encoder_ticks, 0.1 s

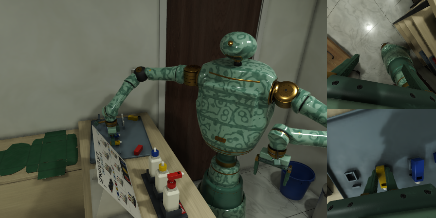R joints 86 78 -120 76 115 -62 54, 364 -583 882, 0 0 -100, -65 -76 0, 19. L joints 46 74 -61 144 103 -108 101, 269 282 991, 0 0 -100, 0 -100 0, 110. Torso joints 408. Base. Camera 1215 376 1694, -74 -52 -42, -58 82 1
3027,2930,681,2918,3357,1343,2660,19,2568,2891,1353,3681,3218,819,3196,110,408,0,0,2048

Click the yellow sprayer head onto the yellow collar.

3033,2937,683,2925,3354,1335,2665,0,2567,2892,1353,3681,3218,819,3196,110,408,0,0,2048
